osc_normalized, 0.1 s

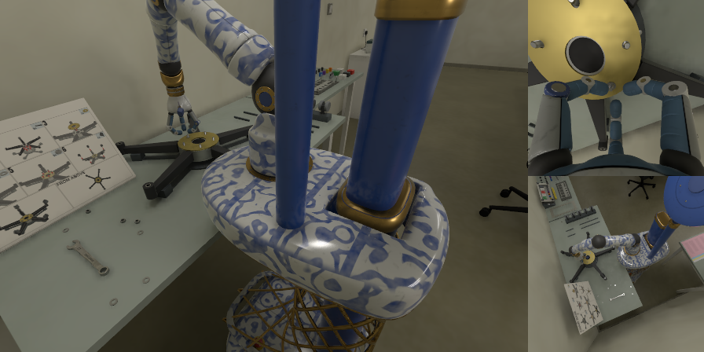R 572 -123 874, 1 0 -100, 91 42 0, 24, tips 0 -20 133, 17 10 132, -17 10 133. Base. Camera -230 452 1296, 49 -66 -56, -82 -58 -3

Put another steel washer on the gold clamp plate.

[-0.012, 0.131, 0.022, 0.000, 0.000, 0.000, 0.66, 0.000, 0.000, 0.000, 0.000, 0.000, 0.000, 0.000, 0.000, 0.000, 0.000, 0.000, 0.000]
